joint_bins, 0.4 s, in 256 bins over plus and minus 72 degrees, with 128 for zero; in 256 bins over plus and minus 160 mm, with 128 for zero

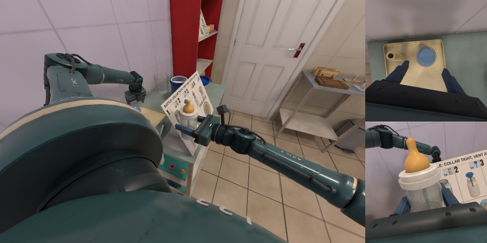R joints 78 -8 -101 80 4 18 -108, 308 324 228, -29 95 -10, 96 29 2, 63. L joints 15 98 -46 70 -98 57 81, 280 768 93, -4 41 -91, 100 10 0, 84. Torso joints 404. Base. Head 50 42. Camera 83 64 539, 48 57 -67, 77 -64 0

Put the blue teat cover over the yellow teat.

128 128 128 128 128 128 128 125 128 126 128 125 128 127 127 194 128 128 128 128 128 128
